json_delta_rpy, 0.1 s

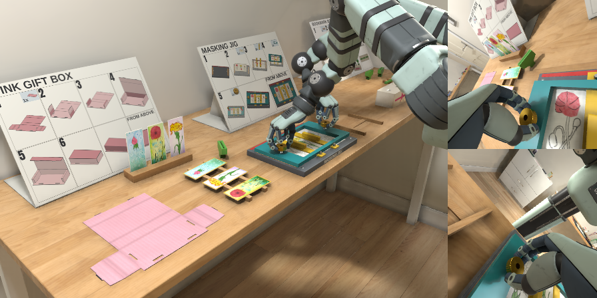R 474 -118 53, 0 0 -100, -100 5 0, 22, tips 13 20 104, 20 55 105, 5 55 105, -8 36 47. L 478 118 51, 0 0 -100, -54 -84 0, 22, tips 12 -21 104, 20 -55 105, 6 -57 105, -8 -37 47. Base. Camera -112 981 531, 62 -66 -43, -73 -68 0

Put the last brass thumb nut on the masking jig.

{"right": {"grip": 0.10}, "left": {"grip": 0.09}}
